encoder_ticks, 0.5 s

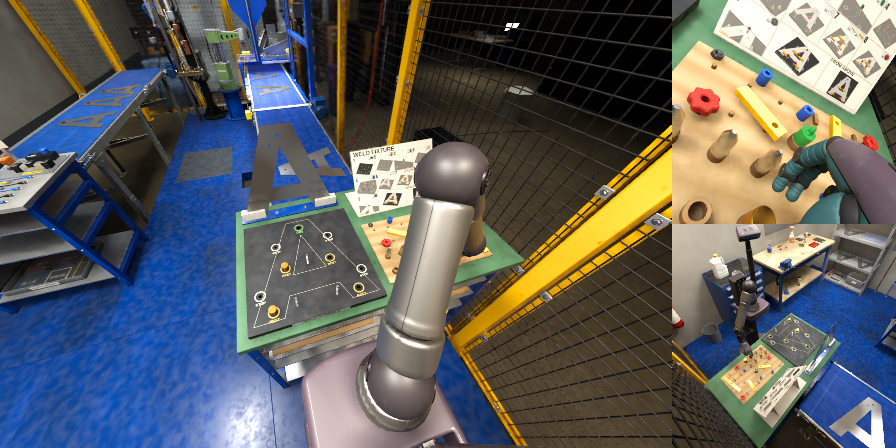R joints 33 38 -28 112 -89 -37 65, 393 -345 80, 0 0 -100, 96 -28 0, 38, tips 14 20 124, 24 73 125, 6 74 125, -10 41 66, -22 39 60. Torso joints 722. Base. Camera 18 129 758, 66 -20 -72, -29 -96 0
2427,2476,1727,3318,1040,1626,2787,38,14,20,124,24,73,125,6,74,125,-10,41,66,-22,39,60,722,0,0,2048

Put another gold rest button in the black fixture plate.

2445,2529,1749,3318,1125,1624,2701,38,15,20,124,24,73,125,6,74,125,-10,41,66,-21,39,60,722,0,0,2048
